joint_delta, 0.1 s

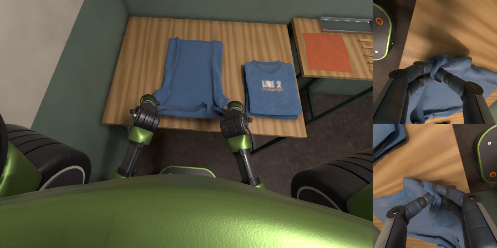R joints -20 -24 129 -34 -58 -133, 421 -164 96, 30 0 -95, -91 31 -29, 0, tips 0 -7 142, 12 7 144, -12 8 144. L joints -17 -24 129 -31 -56 -137, 423 177 99, 30 0 -95, 91 31 29, 0, tips 0 8 142, 12 -7 144, -12 -6 144. Torso joints 655. Base. Camera 86 4 834, 35 3 -94, 7 -100 0

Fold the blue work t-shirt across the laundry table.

R484480499464516541500t500517491i500487494m500486494 L493478501477526529501t500482490i500515493m500513494 B500500500
